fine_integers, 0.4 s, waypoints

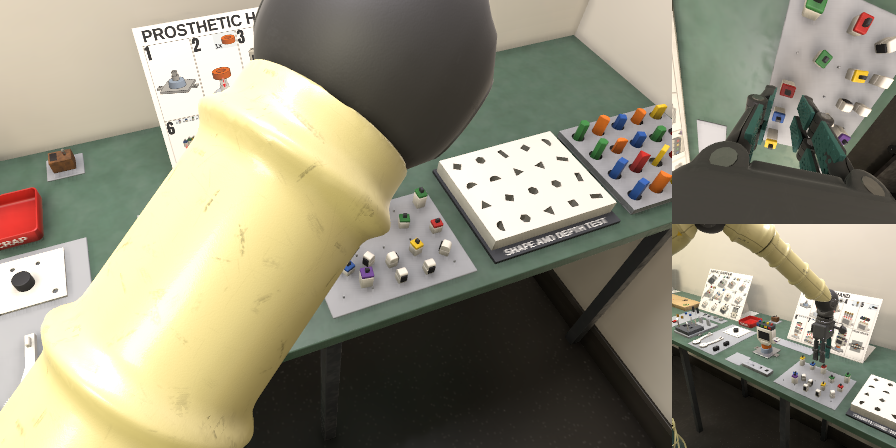R 784 -593 82, -1 0 -100, -95 -30 1, 31. Base. Camera 185 -496 751, 62 -5 -78, -6 -100 2
78352,-59283,8173,25321,-18569,-130,3058,0,0,0

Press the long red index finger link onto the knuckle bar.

78413,-59251,7348,25313,-18560,-30,3061,8,1,3
